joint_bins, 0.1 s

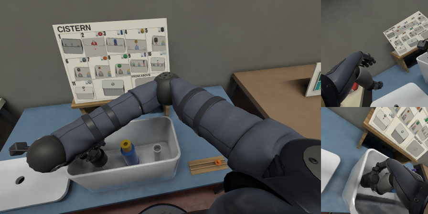R joints 77 -3 -94 102 52 -111 129, 415 90 179, -6 4 -100, 87 -48 -8, 28, tips 7 25 124, 25 66 125, 6 70 126, -10 42 56, -22 42 51. L joints -51 62 65 125 -70 39 161, 429 383 363, 47 -36 -81, -77 28 -57, 65, tips 15 -6 124, 21 -86 126, 4 -87 126, -13 -87 122, -27 -87 110. Torso joints 700. Base. Head -26 49. Camera 120 -32 668, 59 -29 -76, -44 -90 0

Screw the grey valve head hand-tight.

134 124 124 122 142 128 148 33 129 128 128 128 128 128 128 127 128 128 128 128 128 128 128 128 128 129 129 128 129 129 173 128 128 128 128 128 128 128 128 128 128 128 128 128 128 128 127 128 128 128 128 128
